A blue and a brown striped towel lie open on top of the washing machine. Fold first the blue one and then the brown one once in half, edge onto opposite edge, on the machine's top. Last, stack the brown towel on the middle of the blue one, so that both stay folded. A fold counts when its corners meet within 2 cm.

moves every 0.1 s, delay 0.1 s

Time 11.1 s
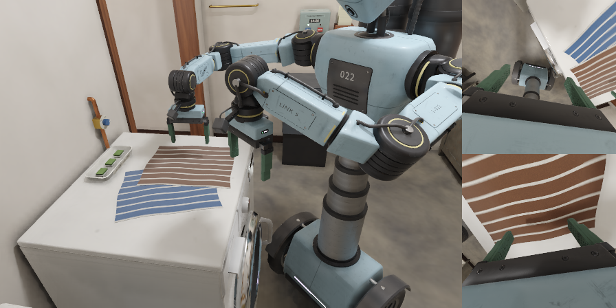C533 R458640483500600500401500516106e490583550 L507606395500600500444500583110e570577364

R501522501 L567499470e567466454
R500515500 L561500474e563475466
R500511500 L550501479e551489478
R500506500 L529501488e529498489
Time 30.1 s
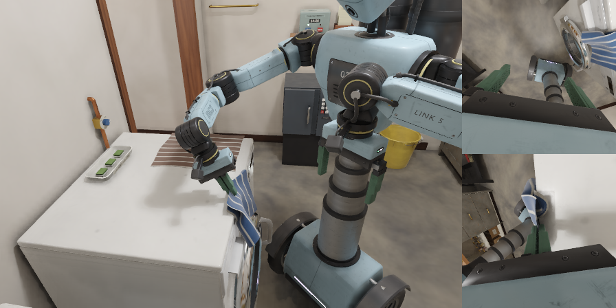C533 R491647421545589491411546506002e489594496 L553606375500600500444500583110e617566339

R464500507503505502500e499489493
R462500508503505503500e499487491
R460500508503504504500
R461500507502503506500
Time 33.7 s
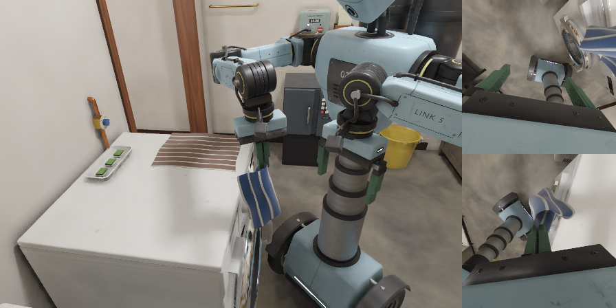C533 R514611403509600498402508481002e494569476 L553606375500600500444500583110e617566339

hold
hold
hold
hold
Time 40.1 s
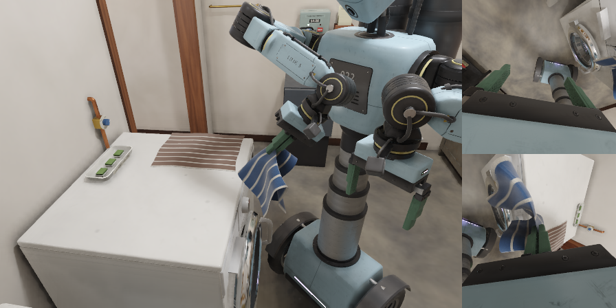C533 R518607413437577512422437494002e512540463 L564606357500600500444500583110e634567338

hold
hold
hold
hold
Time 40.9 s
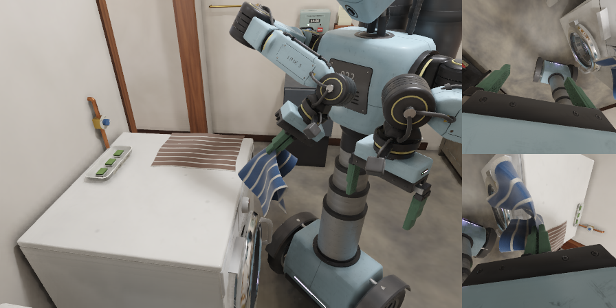C533 R518607413437577512422437494002e512540463 L564606357500600500444500583110e634567338

hold
hold
hold
hold
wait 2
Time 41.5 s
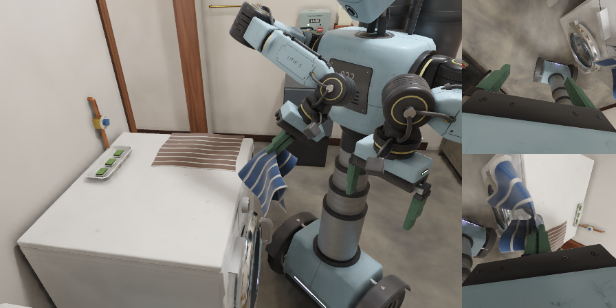C533 R518607413437577512422437494002e512540463 L564606357500600500444500583110e634567338

hold
R499515498498500485500
R497530497495500470500
R494537497494500469500
R495538497494500474500
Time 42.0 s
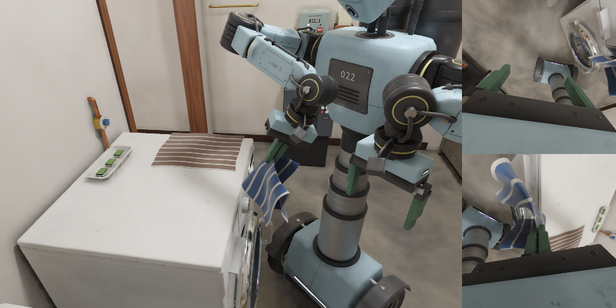C533 R517616412460591508408461496002e504546468 L564606357500600500444500583110e634567338

R496539497495500480500
R494539498497500484500e485529515
R493535500498500487500
R494528500498500491500
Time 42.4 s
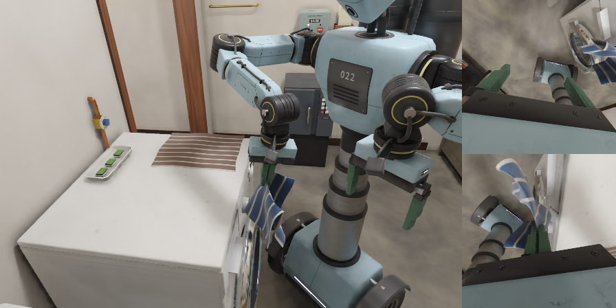C533 R515633411489599503401489498002e495561476 L564606357500600500444500583110e634567338

R498516499498500495500
hold
R500500500
hold
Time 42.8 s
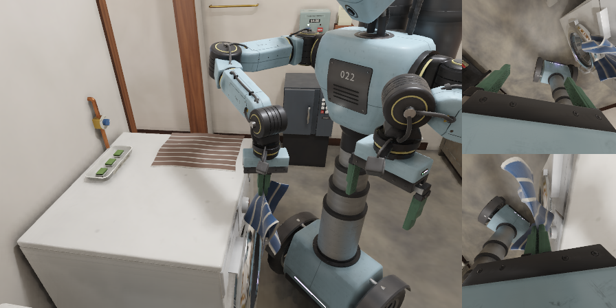C533 R514639411495600501400495498002e493567479 L564606357500600500444500583110e634567338

hold
hold
hold
hold
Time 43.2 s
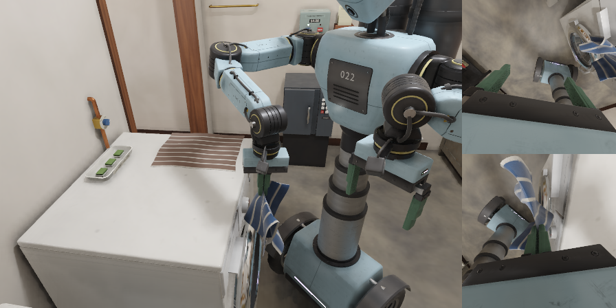C533 R514639411495600501400495498002e492567479 L564606357500600500444500583110e634567338

hold
hold
hold
hold
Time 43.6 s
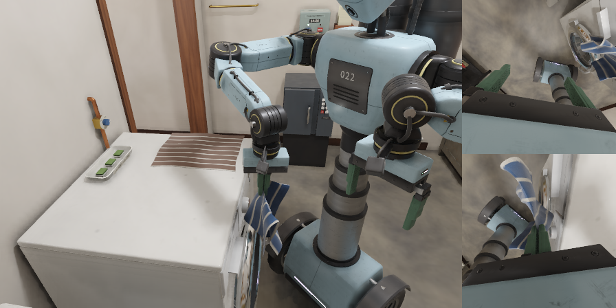C533 R514639411495600501400495498002e492567479 L564606357500600500444500583110e634567338

hold
hold
hold
hold
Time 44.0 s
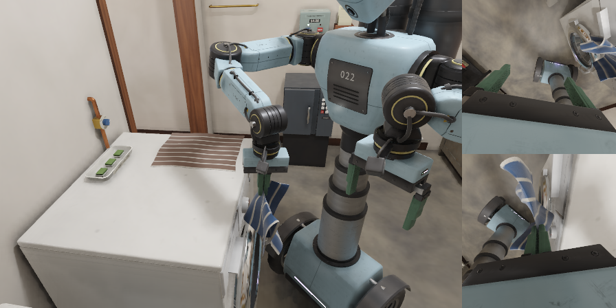C533 R514639411495600501400495498002e492567479 L564606357500600500444500583110e634567338

hold
hold
hold
hold
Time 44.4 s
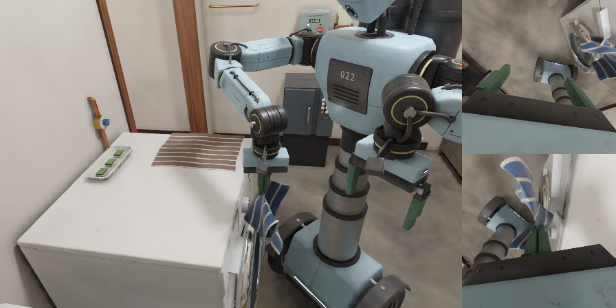C533 R514639411495600501400495498002e493567479 L564606357500600500444500583110e634567338

hold
hold
hold
hold
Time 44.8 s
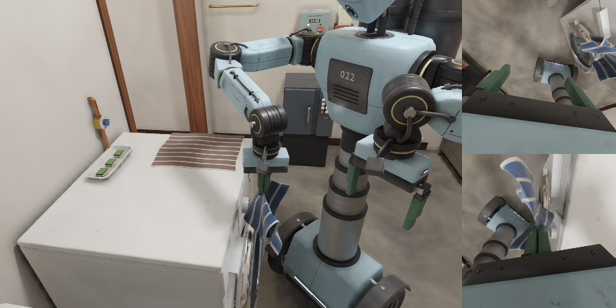C533 R514639411495600501400495498002e493567479 L564606357500600500444500583110e634567338

hold
hold
hold
hold
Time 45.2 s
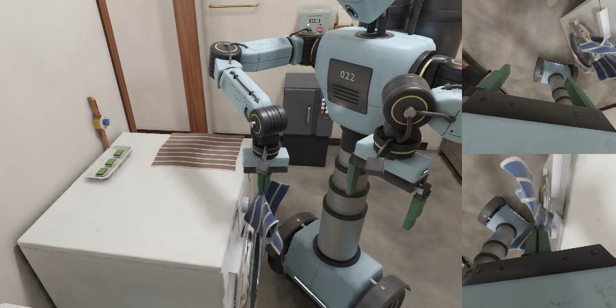C533 R514639411495600501400495498002e492567479 L564606357500600500444500583110e634567338

hold
hold
hold
R490508502499500495500
R480517504498500489500
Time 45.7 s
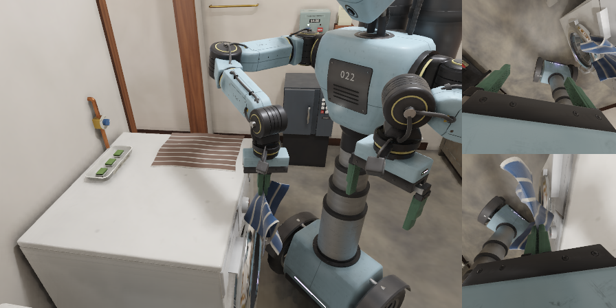C533 R514639411495600501400495498002e492567479 L564606357500600500444500583110e634567338

R474517507497501485500
R472512508497502484500
R472507508497503482500
R471505509497504481500
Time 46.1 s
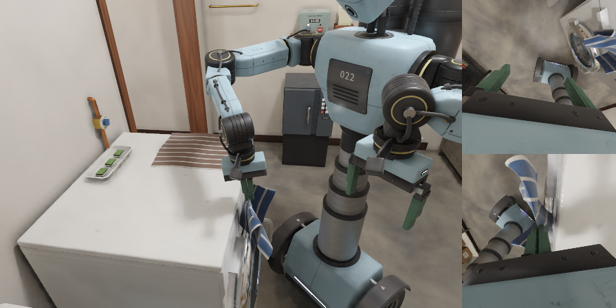C533 R504645413515599497401515499002e488575488 L564606357500600500444500583110e634567338

R470503511498505482500
R470502512499506484500
R471501512500506488500
R469501513502506493500
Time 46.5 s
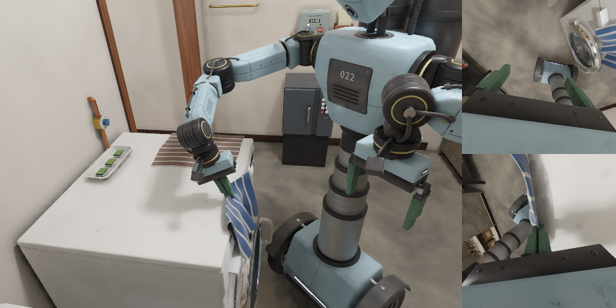C533 R489647419543590491410543507002e487584494 L564606357500600500444500583110e634567338

R466501512503505498500
R465501511503504502500e502495493
R463500509503503505500e503492489
R462500508502502507500
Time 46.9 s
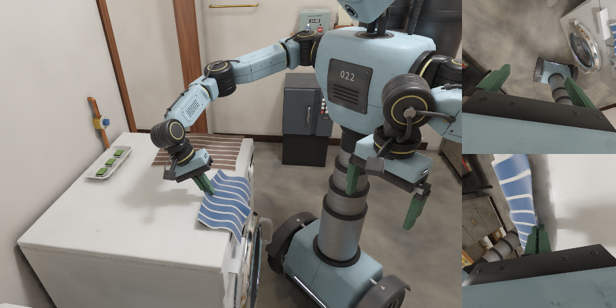C533 R476647424545589491412546514002e488584492 L564606357500600500444500583110e634567338

R464501508502502509500
R465501508503501510500
R468502506503501513500
R473503504503501514500
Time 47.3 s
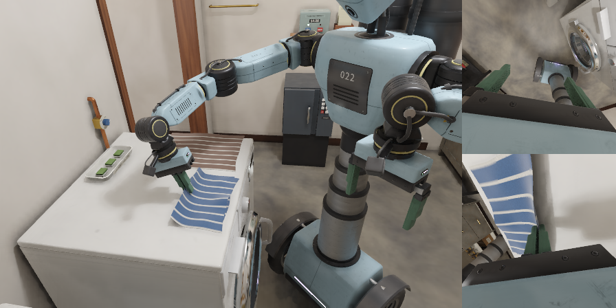C533 R460647427534594493408534518002e490582486 L564606357500600500444500583110e634567338

R484502503502500509500
R495501501
R499500500500500501500
hold
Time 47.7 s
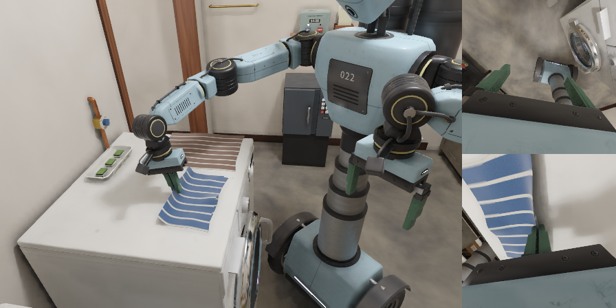C533 R452648429521598496404521519002e490581485 L564606357500600500444500583110e634567338

R500500500
hold
R500500500500500500540
R500498500500500500540
R500497500500500500540
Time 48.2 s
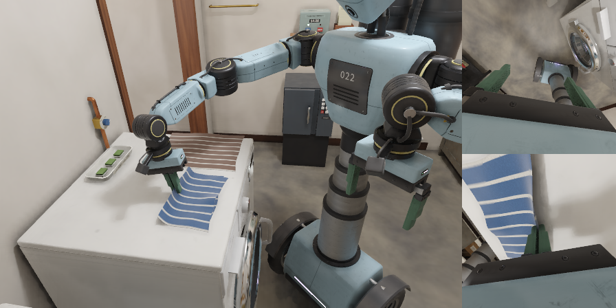C533 R452648429521598496404521519009e490580486 L564606357500600500444500583110e634567338

R500497500500500500538
hold
hold
hold
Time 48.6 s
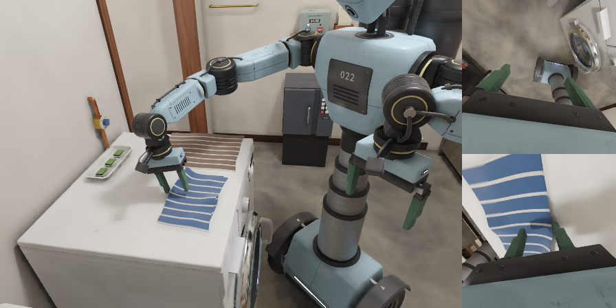C533 R452647429521598496404521519055e489580486 L564606357500600500444500583110e634567338

hold
hold
R494491500501500503500
R488481502501500507500
R489480508501500508500
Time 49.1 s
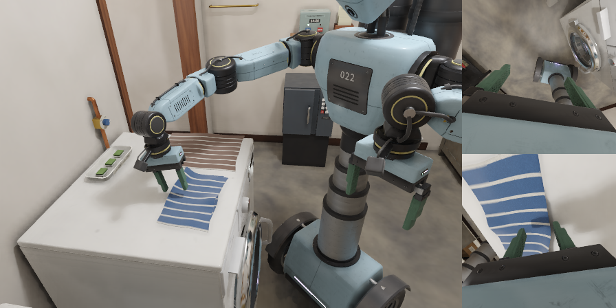C533 R451644428517598497403518519055e489579486 L564606357500600500444500583110e634567338

R494485517502500507500
R503490526502500506500e487483541
R512493533501500506500e487483553
R516494538501500505500e491487553
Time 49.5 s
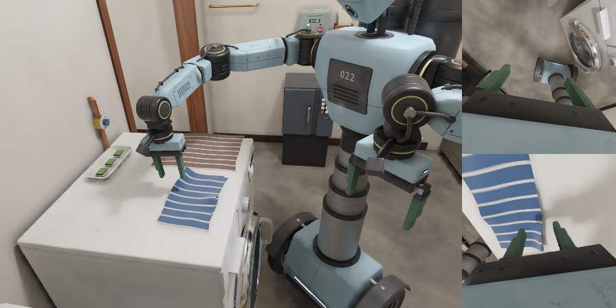C533 R450638437506600499402507519055e485572498 L564606357500600500444500583110e634567338

R518495540501500504500e496489553
R517496534501500503500
R510498519
R503499505500500500500
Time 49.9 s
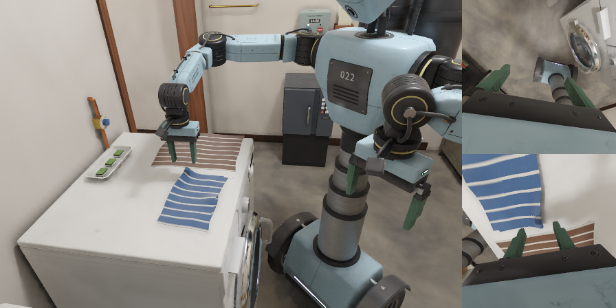C533 R457636453500600500402500519055e482567520 L564606357500600500444500583110e634567338

R500500500
hold
R501505500500500500460
R504518501500500500460
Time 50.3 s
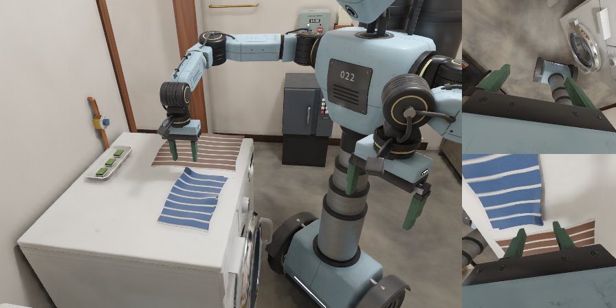C533 R457636453500600500402500520054e482567522 L564606357500600500444500583110e634567338

R505528502501499500460
R501527502500500500466
R495519502
R492515502500500500500
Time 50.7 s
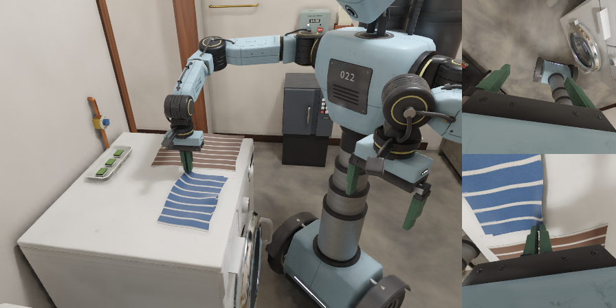C533 R458647454500600500402500520000e482572522 L564606357500600500444500583110e634567338

R493513501
R496508500
R498502500
R499496501
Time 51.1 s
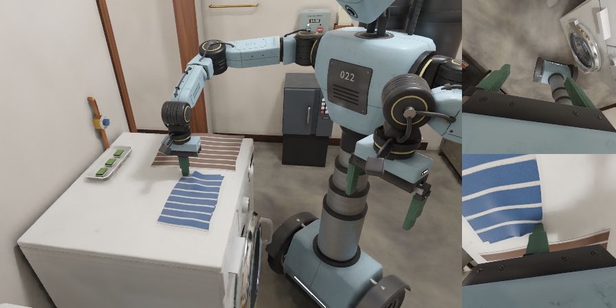C533 R456651454500600500402500519000e482574521 L564606357500600500444500583110e634567338

R499488500e500491502
R499474500e499484504
R500468500
R500480501
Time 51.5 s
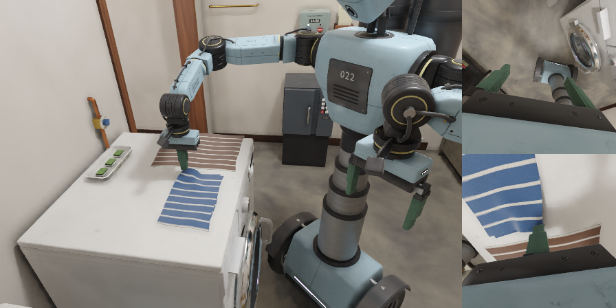C533 R455641454500600500402500519000e482569522 L564606357500600500444500583110e634567338

hold
R500500500
hold
R502499506500500500540
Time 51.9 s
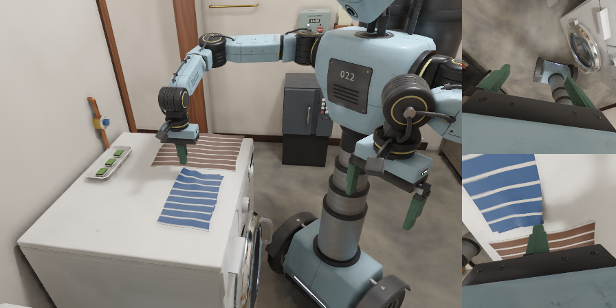C533 R455640455500600500402500519000e482569522 L564606357500600500444500583110e634567338

R506497528500501500540
R510495552500502500540
R514494567500502500540
R515494569500502500540
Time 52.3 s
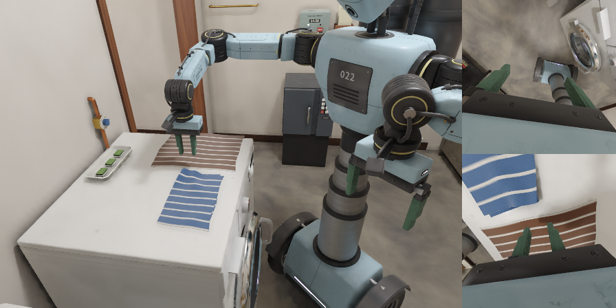C533 R459638470500600500402500521041e484568535 L564606357500600500444500583110e634567338

R513495560500502500532
R511496546500502499500
R506498524
R501500507
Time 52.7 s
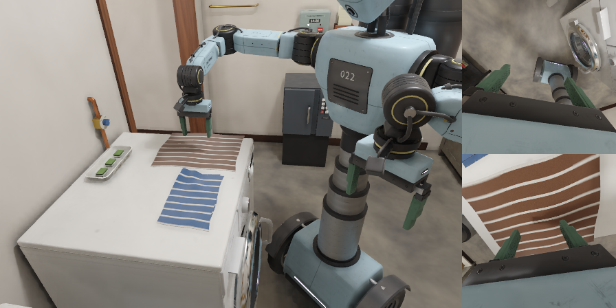C533 R464636493500600499403500524080e493568560 L564606357500600500444500583110e634567338

hold
R500500500501500500500
R500500500
R501506499e499498498
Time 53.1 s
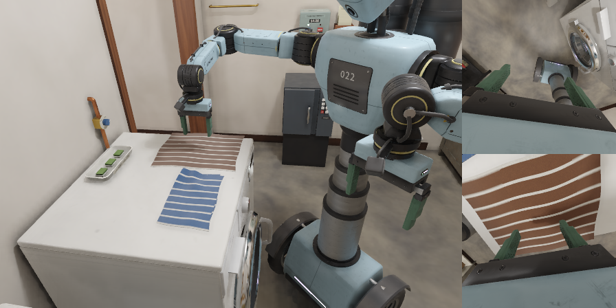C533 R464636494500600500403500524080e494568561 L564606357500600500444500583110e634567338

R503523498e498502497
R504534498
R503530499
R501521500
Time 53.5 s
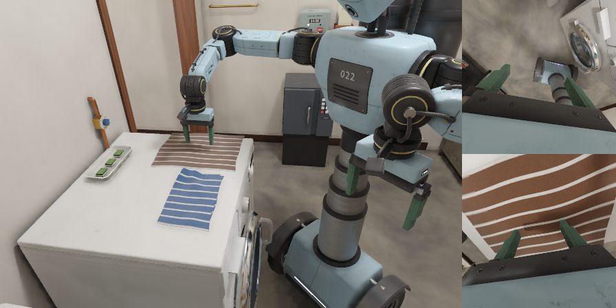C533 R465647493500600500403500524080e493570559 L564606357500600500444500583110e634567338

R500514500
R500510500
R500505500
R500505500
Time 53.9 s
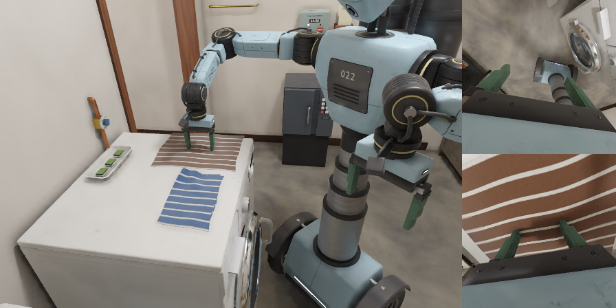C533 R465651493500600500403500524080e493572558 L564606357500600500444500583110e634567338

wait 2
R500505500500500500490
R500505500500500500490
R500505500500500501490
R501505501500500500490
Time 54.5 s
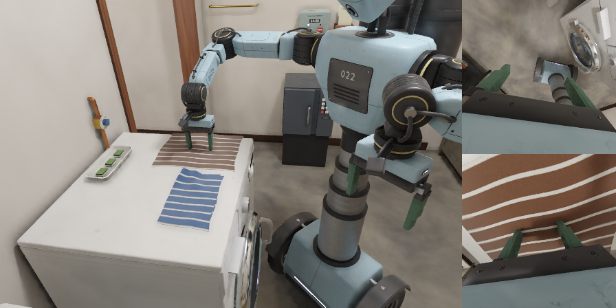C533 R465651493500600500403500524069e493572558 L564606357500600500444500583110e634567338

R500505501500500500490
R499505501500500501490
R500505501500500500490
R500505501501500500490
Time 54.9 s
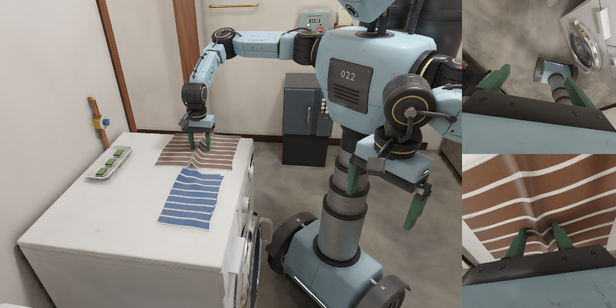C533 R466651493500600499403500523050e493572558 L564606357500600500444500583110e634567338

R500505501501500500490
R500505501500500500490
R500505501500500500490
R500505502500500500490
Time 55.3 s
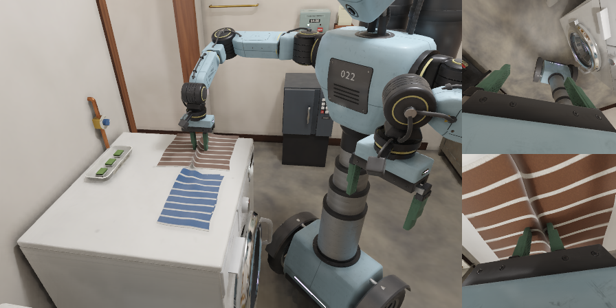C533 R465651493500600500403500524031e492572558 L564606357500600500444500583110e634567338

R500505502500500500490
R500505502501500500490
R500505501501500500490
R500505501500500500493
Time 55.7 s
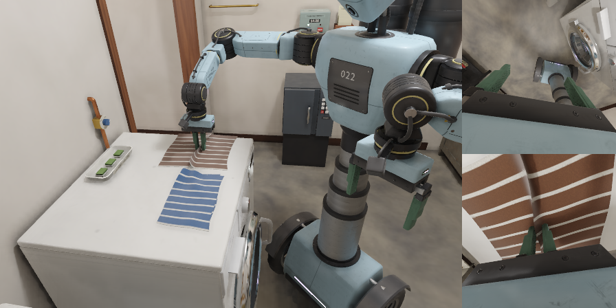C533 R465651493500600500403500523014e492572558 L564606357500600500444500583110e634567338

R500505501500500500493
hold
hold
hold
R501505502500500500490
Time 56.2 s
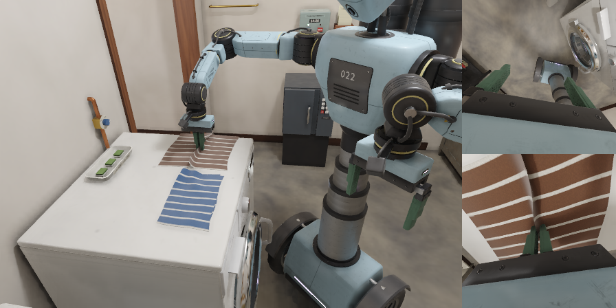C533 R465651493500600500403500523006e492572558 L564606357500600500444500583110e634567338

hold
hold
hold
R506493500
R512480499
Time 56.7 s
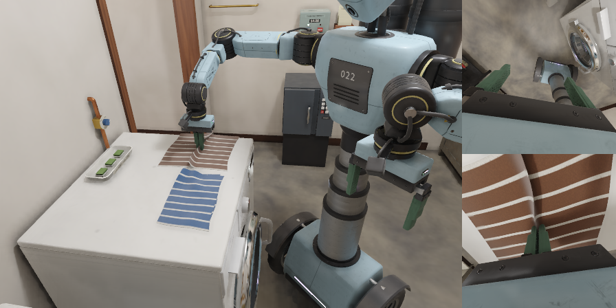C533 R466651493500600500403500523002e493572559 L564606357500600500444500583110e634567338

R514469496
R516466496
R519466494e503487503
R524467491
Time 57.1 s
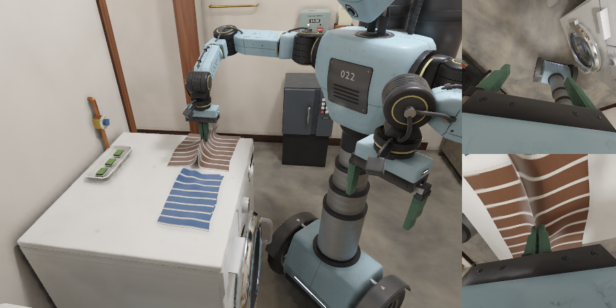C533 R472638491499600500403500523002e495568562 L564606357500600500444500583110e634567338

R530468487501498499500
R535468484501497499500
R536471480500497500500
R535473475500496500500
